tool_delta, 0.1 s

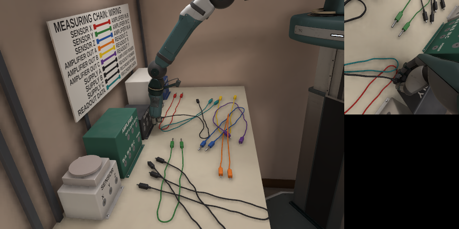R -106 518 1037, -3 78 62, -27 59 -76, 8, tips 9 34 123, 24 54 124, 7 60 125. Base. Camera 567, -4 44 90, 100 9 0

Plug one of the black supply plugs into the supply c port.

R507499499500500500492t505524491i498492497m499488494 B500500500
